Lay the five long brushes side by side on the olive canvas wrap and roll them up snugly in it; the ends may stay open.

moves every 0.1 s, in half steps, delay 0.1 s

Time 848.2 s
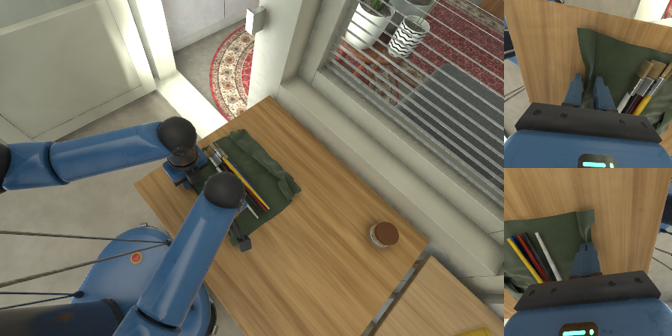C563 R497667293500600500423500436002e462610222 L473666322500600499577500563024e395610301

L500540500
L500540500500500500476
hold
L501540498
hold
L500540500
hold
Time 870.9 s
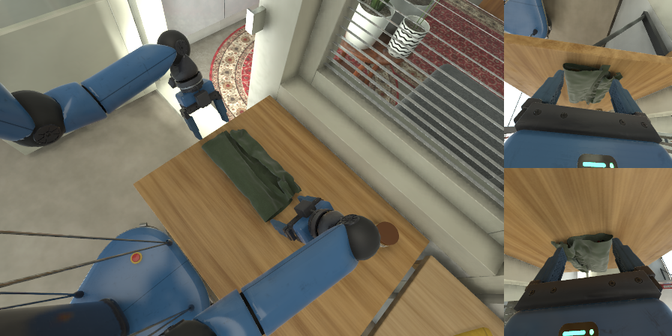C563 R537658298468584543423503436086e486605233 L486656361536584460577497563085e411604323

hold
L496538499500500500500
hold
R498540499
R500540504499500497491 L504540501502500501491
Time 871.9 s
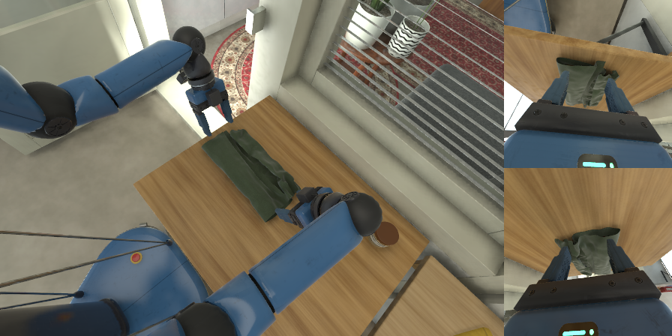C563 R538656304471590534423499436061e490602238 L492654361528590465577500564060e417602326

R502524539484500485491 L536526495518500515491
R502524539484500485500 L537526498518500515500
R502526539482500485491 L536530495518500514492
R499538540482500486500 L537540493516500513500
R497550542484500487492 L536550491516500513491
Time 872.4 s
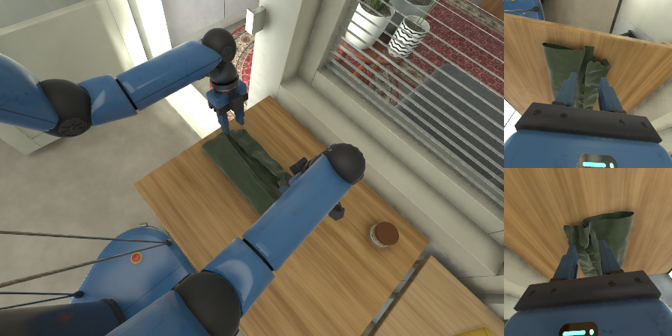C563 R539652315485597518423500436041e491599247 L502652360515597482577500563041e426599325

R494556543484500487500 L539556489516500513500
R496556543484500485491 L539558488516500513491
R497556542484500485500 L539556489516500513500
R495554539485500488500 L534554490516500513500
R497548525490500492500 L523548492
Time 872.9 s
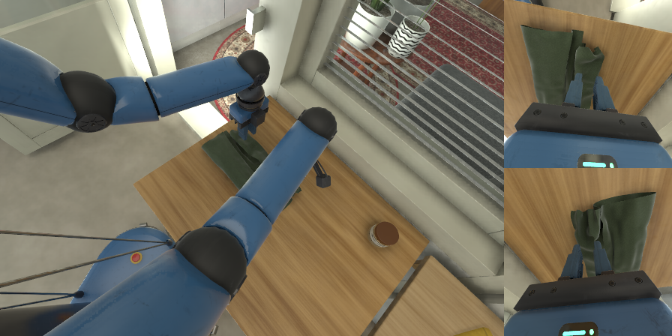C563 R538657327497600503423499436024e492592261 L513656357502600497577500564023e439592324

R499542508
hold
hold
R501554498 L499554502
R505568498 L501570503
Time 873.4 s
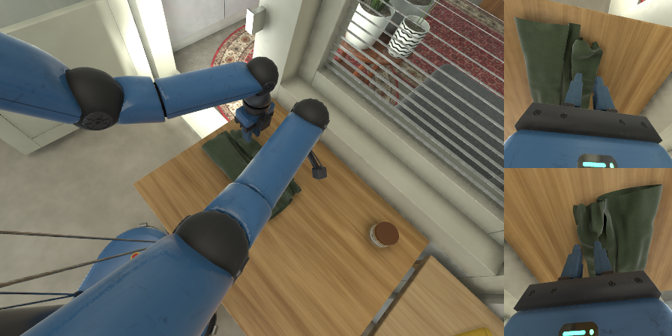C563 R538658329500600500423500436024e493588265 L515657356500600499577500564023e442590324

R505572498 L501572503
R504570500 L503568503
R501564498 L501562503
R498556499 L500554500
R498548499e500506500 L498546499
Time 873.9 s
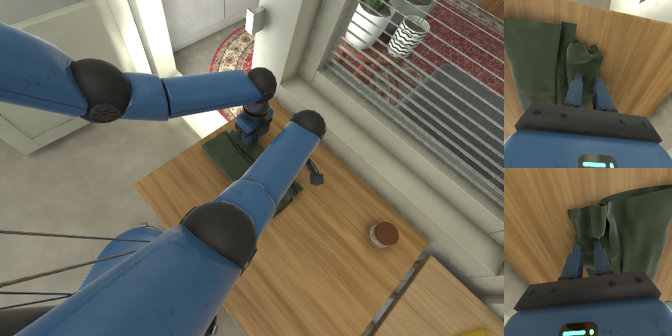C563 R538666328499600500423499436024e495586267 L515665357500600499577500564023e445587325

hold
hold
hold
hold
hold
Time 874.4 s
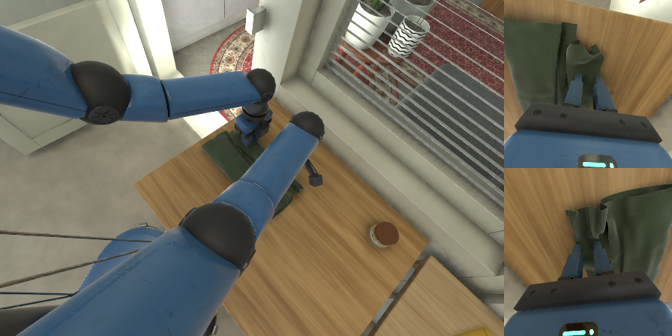C563 R538666328500600500423499436024e495586267 L515665357500600499577500564023e445588325

R500542500
L500542500
R500542500500500500476 L500542500500500500476
L500542500
R500544500 L500544500
hold
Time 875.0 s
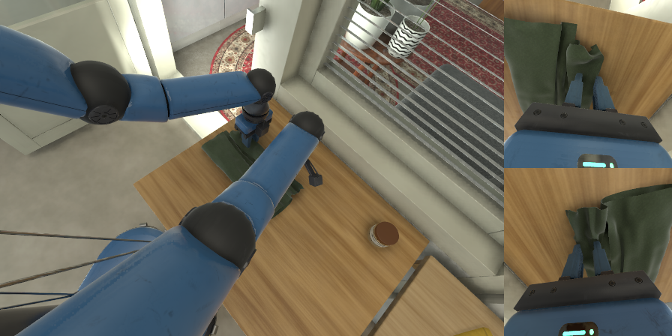C563 R538666328500600500423500436015e495586267 L515666357500600499577500564016e445588325

hold
L500540500
L500542500
L500542500
L500542500
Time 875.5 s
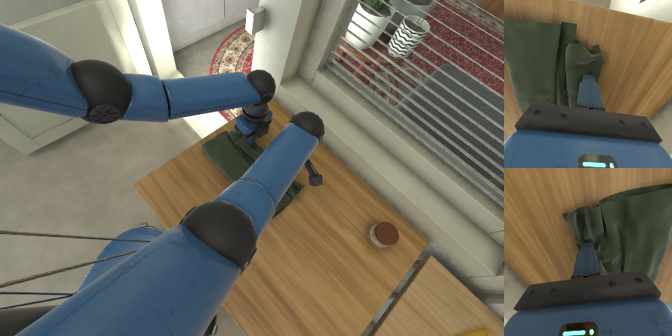C563 R538666329500600500423500436000e495586268 L515666357500600499577500564000e446588326

L500544500
L500544500
L500544500
R498544499
L500542500
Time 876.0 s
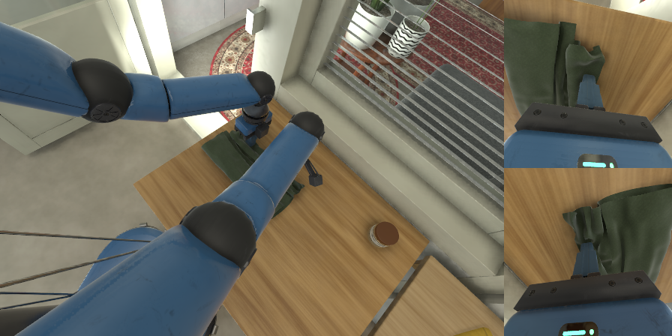C563 R538667329500600500423500436000e495586268 L515667357500600499577500564000e446587326

R499542497 L500544500
hold
hold
R500544500
hold
hold
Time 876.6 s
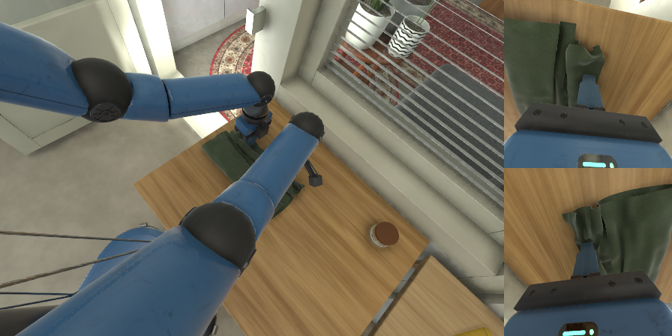C563 R538667328500600500423500436000e495586268 L515667357501600500577500564000e446587326

hold
R498534499 L499538497502500501500
R499526497499500502514 L499532497502500501514
R507518494 L500526500
R513514488500500500526 L499524504500500500526
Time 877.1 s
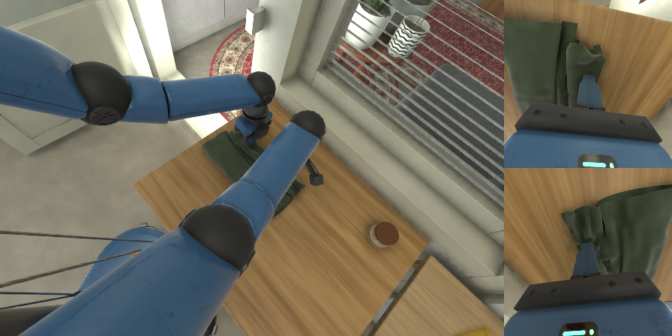C563 R539665328499600500423499436000e494587267 L515666356500600500577500564000e445588325

R519520479 L494526504
R524528473 L495528502
R525536473
R522542476
R511544487
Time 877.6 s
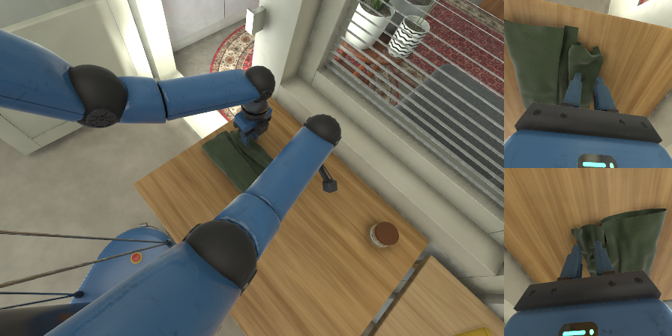C563 R544661322499600500423499436026e495590262 L514664357500600500577500564026e444589325

R504542495
hold
hold
hold
R503548503500500500503 L500546500500500500497
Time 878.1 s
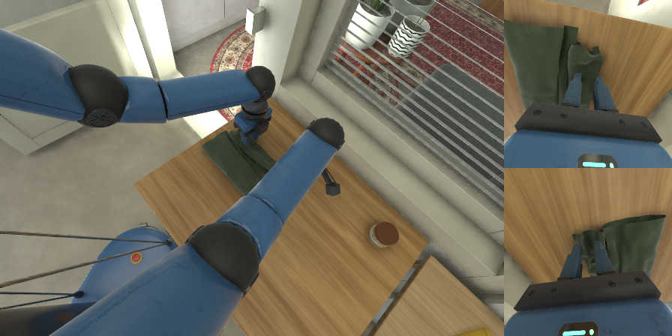C563 R545662321499600500423499436026e496590262 L514664357500600500577500564026e444589325

R505558504500500500497 L502552501
R505562504 L502554501500500500507
R506558502 L500552500
R502554501 L500550500
R500552500 L500546500
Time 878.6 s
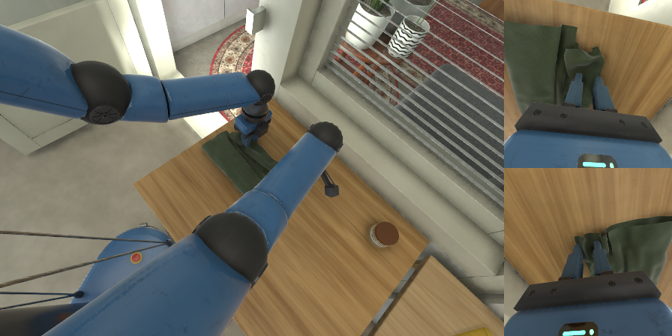C563 R547666322499600500423499436023e498587264 L514667357500600500577500564023e445588325

R499548502
hold
hold
R500540500
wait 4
R500542500 L500542500
R500544500 L500544500
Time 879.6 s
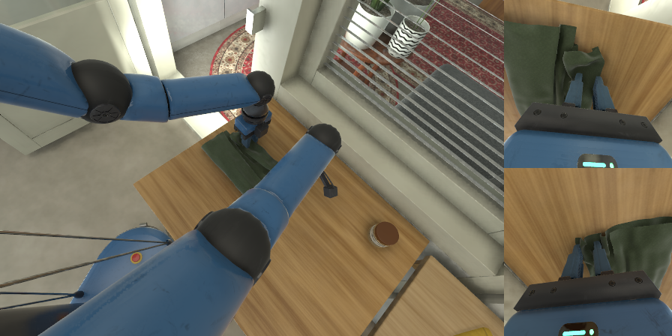C563 R547668322499600500423499436023e499585265 L514667357500600500577500564023e446588326

R500544500 L498546499
R500546500
L500544500
R500544500500500500490 L500544500500500500490
R500544500500500500490 L500544500500500500490
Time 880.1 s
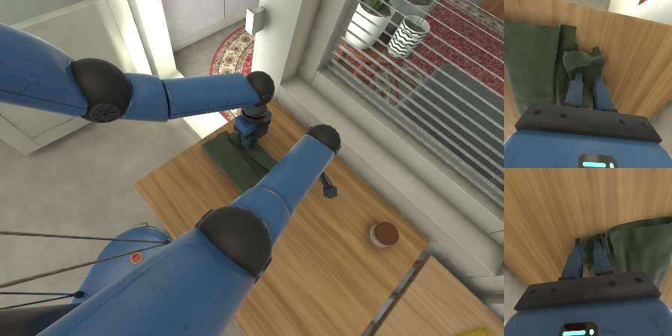C563 R547668322499600500423500436023e500585266 L514667357500600500577500564023e446587326

R500544500499500502490 L500546500500500500490
R499544497499500502492
R499544497500500500493 L498544499
R499544497498500499493 L498544499499500502493
L498544499499500502493
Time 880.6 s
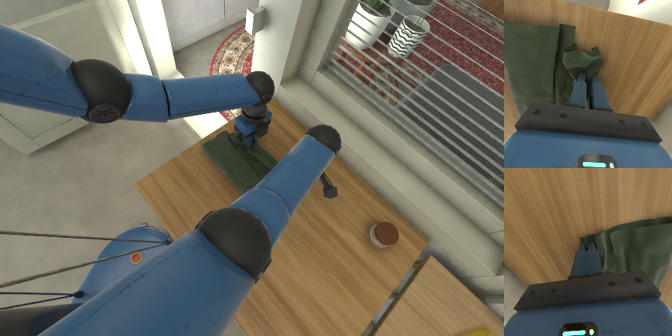C563 R547668322499600500423500436003e499585265 L514667357501600500577499564013e446588326

R500546500500500500495 L498544499500500500493
hold
R501544498
L498546499499500502495
hold
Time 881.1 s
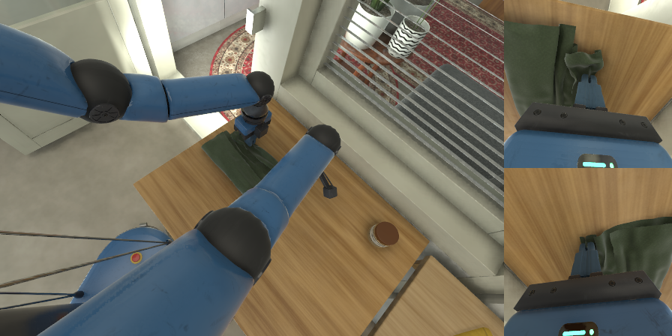C563 R547668322499600500423500436002e499585266 L514667357500600500577499564001e446587326

hold
hold
L498544499
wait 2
R501534498 L500536500
R499522497 L500526500
R497512497 L500514500
R495508496 L496508499
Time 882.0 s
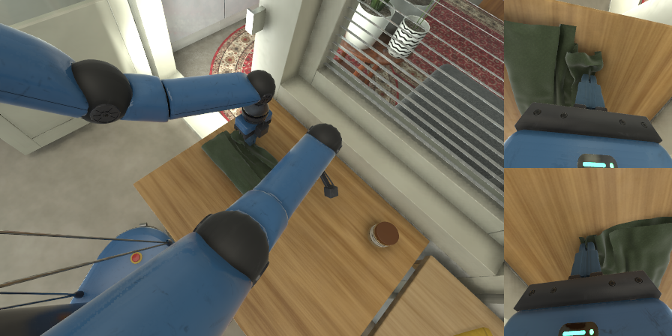C563 R547667322499600500423500436002e498587264 L514666357500600500577500564001e445588325

R492506493 L496504499
R490504492 L496504499
R490506492 L497506497
R492506493 L496508494
R490508492 L492510493
